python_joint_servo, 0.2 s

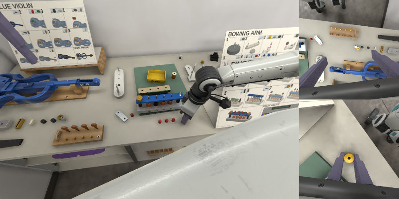R joints 96 71 -119 133 -106 71 -144, 311 -282 15, 0 0 -100, -47 88 0, 27. L joints 112 37 -81 81 -75 115 -131, 483 219 346, 0 0 -100, 0 100 0, 128. Torso joints 399. Base. Head -22 53. Camera 139 -28 510, 56 -22 -80, -37 -93 0
right.servo_j([1.668, 1.231, -2.084, 2.315, -1.844, 1.243, -2.505])
right.gripper.move(0.027)
left.servo_j([1.957, 0.639, -1.406, 1.407, -1.306, 2.001, -2.288])
left.gripper.move(0.128)
torso.move(0.399)
base.move(0.000, 0.000, 0.000)
head.move(-0.382, 0.925)

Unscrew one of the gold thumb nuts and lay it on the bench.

right.servo_j([1.666, 1.230, -2.085, 2.313, -1.844, 1.240, -2.507])
right.gripper.move(0.041)
